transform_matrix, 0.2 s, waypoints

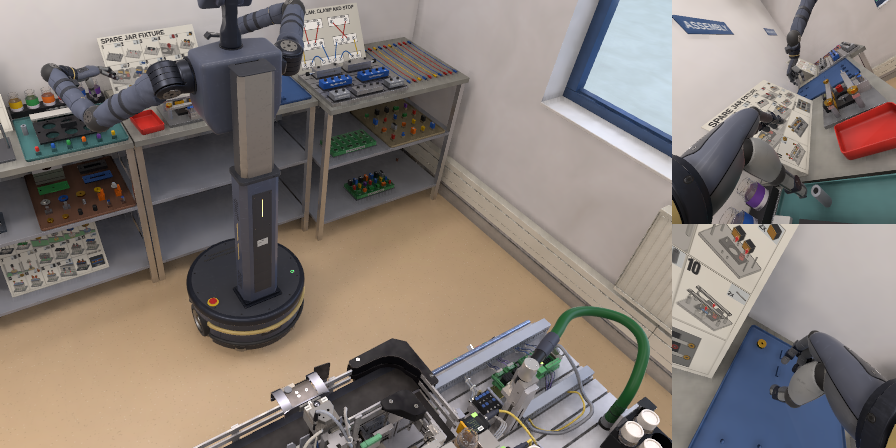R 664 -224 121, 0 -1 -100, 99 -15 0, 23, tips 15 20 125, 15 73 125, 6 44 74, -10 40 66, -22 39 59. L 582 329 143, 15 -48 -86, -25 83 -50, 96, tips 15 12 123, 21 -106 124, 4 -106 125, -13 -107 122, -28 -104 102. Base. Camera -1597 701 1247, 61 -45 -65, -53 -84 8
right matrix: 0.150 0.989 -0.001 0.664 0.989 -0.150 -0.007 -0.224 -0.007 0.000 -1.000 0.121; gripper: 0.023; thumb: 0.015 0.020 0.125; index: 0.015 0.073 0.125; middle: 0.006 0.044 0.074; ring: -0.010 0.040 0.066; little: -0.022 0.039 0.059
left matrix: -0.956 -0.254 0.149 0.582 -0.294 0.826 -0.481 0.329 -0.001 -0.503 -0.864 0.143; gripper: 0.096; thumb: 0.015 0.012 0.123; index: 0.021 -0.106 0.124; middle: 0.004 -0.106 0.125; ring: -0.013 -0.107 0.122; little: -0.028 -0.104 0.102
base: 0.000 0.000 0.000

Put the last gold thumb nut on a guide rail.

right matrix: 0.037 0.999 0.009 0.692 0.999 -0.037 -0.006 -0.221 -0.006 0.009 -1.000 0.113; thumb: 0.015 0.021 0.124; index: 0.015 0.072 0.125
left matrix: -0.956 -0.254 0.148 0.582 -0.294 0.826 -0.481 0.329 0.000 -0.504 -0.864 0.143
